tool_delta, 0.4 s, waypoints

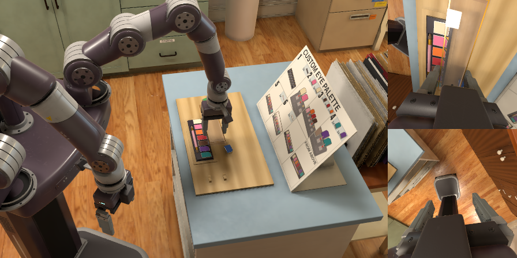R -181 907 578, 0 100 0, -36 0 -93, 94. L 75 1090 1031, -3 100 -2, 98 3 18, 59. Base. Camera 1153, 0 73 69, 100 0 0

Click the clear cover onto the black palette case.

R500500500500500500500 L471457514504499499490 B500500500
